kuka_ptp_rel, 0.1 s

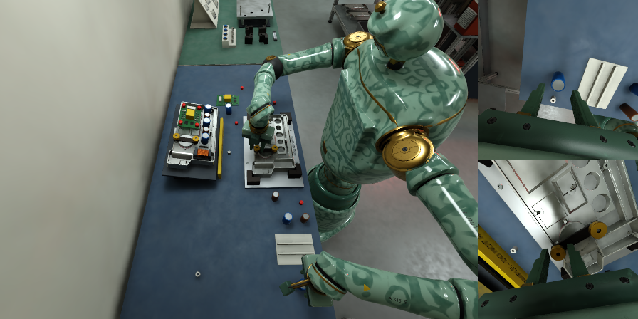R joints 83 7 -78 92 -149 124 148, 442 25 89, 0 0 -100, -94 33 0, 33. L joints 55 104 -62 117 117 -87 -138, 321 504 88, 0 0 -100, 1 -100 0, 47. Torso joints 307. Base. Camera 504 557 819, 1 -55 -84, -100 0 -1

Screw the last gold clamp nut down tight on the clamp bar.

R: PTP_REL {A1 1.23, A2 0.37, A3 -1.58, A4 0.03, A5 2.93, A6 -2.53, A7 -9.89}
